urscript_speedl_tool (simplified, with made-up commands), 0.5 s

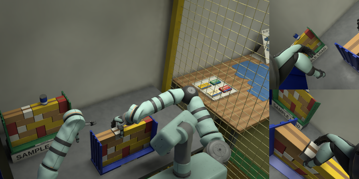R -35 987 1022, -12 99 -7, -55 0 84, 61, tips 12 2 104, 18 75 105, 3 76 105. L -225 912 912, 7 100 5, 52 0 -85, 62, tips 13 -2 105, 18 -76 106, 3 -76 105. Base. Camera 1188, 3 58 82, 100 -5 0

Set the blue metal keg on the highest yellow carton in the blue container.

right: speedl(in_tool([-0.024, -0.012, -0.102, 0.00, 0.00, -0.02]), a=5)
right: rq_move(59)
right: set_thumb([0.000, 0.000, 0.000])
right: set_index([0.000, 0.000, 0.000])
right: set_middle([0.000, 0.000, 0.000])
left: speedl(in_tool([0.000, 0.000, 0.000, 0.00, 0.00, 0.00]), a=5)
left: rq_move(60)
left: set_thumb([0.000, 0.000, 0.000])
left: set_index([0.000, 0.000, 0.000])
left: set_middle([0.000, 0.000, 0.000])
set_base([0.000, 0.000, 0.000])
